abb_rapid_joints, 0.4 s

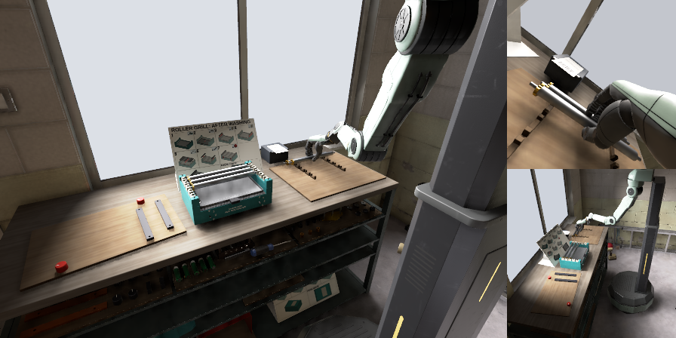R joints 27 26 61 34 -45 -46, 744 -215 54, 24 2 -97, 97 7 24, 16, tips 20 37 148, 31 72 150, 8 72 150, -14 51 69. Torso joints 697. Base. Camera -350 574 633, 83 -34 -44, -38 -92 -1
MoveAbsJ [26.7,25.7,61.2,33.8,-45.3,-45.7], vmax, fine, tool0;
g_MoveTo 16.5;
Set_thumb [19.5,36.9,148.3];
Set_index [30.6,72.4,149.6];
Set_middle [7.9,72.4,149.9];
Set_ring [-13.7,50.7,68.5];
Set_torso [697.4];
Set_base [0.0,0.0,0.0];

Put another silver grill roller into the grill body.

MoveAbsJ [26.6,25.5,62.5,33.3,-46.2,-44.8], vmax, fine, tool0;
g_MoveTo 1.7;
Set_thumb [20.7,52.7,143.6];
Set_index [29.7,64.8,147.7];
Set_middle [7.2,64.5,146.9];
Set_ring [-13.7,51.3,67.3];
